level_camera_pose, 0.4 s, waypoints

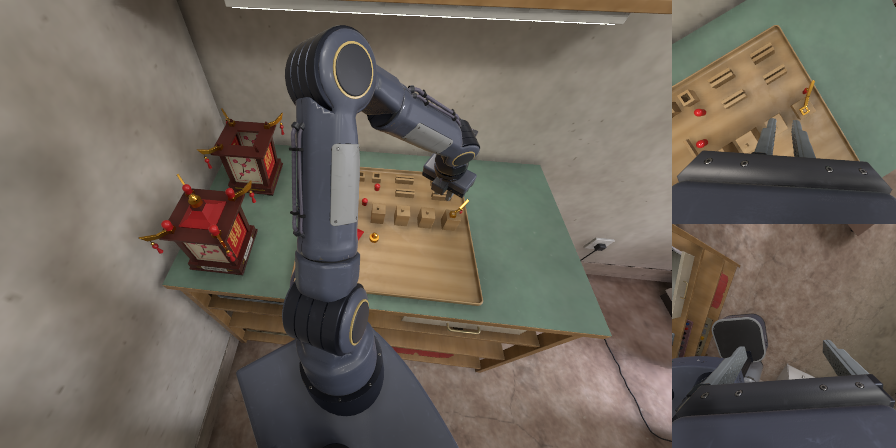R 545 376 -307, 0 100 0, 47 0 -88, 110. L 286 574 504, 23 94 25, 73 0 -68, 22. Base. Head 62 55. Camera 723, 0 82 57, 100 0 0
R636594173500600500547500412110 L572644376523594525573500432022 B500500500 E500500

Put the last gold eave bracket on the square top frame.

L580647375526594522565500424022
